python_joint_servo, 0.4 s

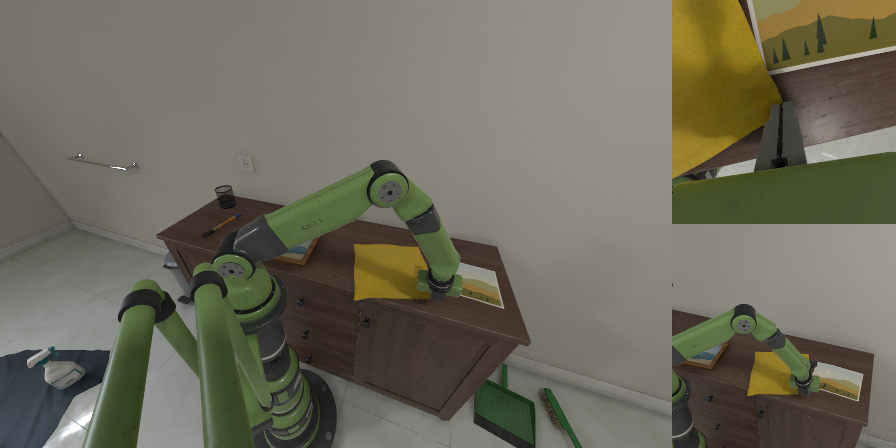R joints 20 58 88 28 28 -105, 512 -129 2, 31 14 -94, 71 -69 13, 2. Camera 38 -400 604, 35 74 -57, 90 -43 0
arm.servo_j([0.351, 1.013, 1.532, 0.491, 0.483, -1.838])
arm.gripper.move(0.002)

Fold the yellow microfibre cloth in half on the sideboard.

arm.servo_j([0.329, 1.013, 1.531, 0.485, 0.473, -1.808])
arm.gripper.move(0.001)
